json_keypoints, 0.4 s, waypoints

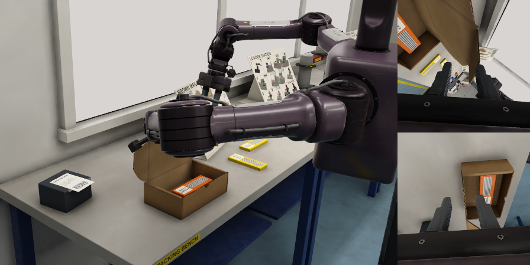R 582 -301 251, 8 32 -95, -98 19 -2, 36. L 571 -2 255, 37 -82 -43, 57 -17 80, 36. Base. Camera -32 1074 737, 40 -85 -36, -90 -44 4
{"right": {"points": [573.1, -338.6, 364.7, 610.0, -306.2, 251.6, 554.6, -295.3, 250.8]}, "left": {"points": [527.2, 97.2, 307.4, 587.3, -6.2, 277.7, 555.3, 3.1, 233.1]}, "base": [0.0, 0.0, 0.000]}

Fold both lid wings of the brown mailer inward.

{"right": {"points": [574.0, -339.0, 364.1, 610.8, -306.5, 251.0, 555.4, -295.6, 250.2]}, "left": {"points": [551.8, 110.8, 330.8, 604.8, 17.1, 271.0, 562.4, 31.0, 237.6]}, "base": [-0.2, -0.1, 0.001]}
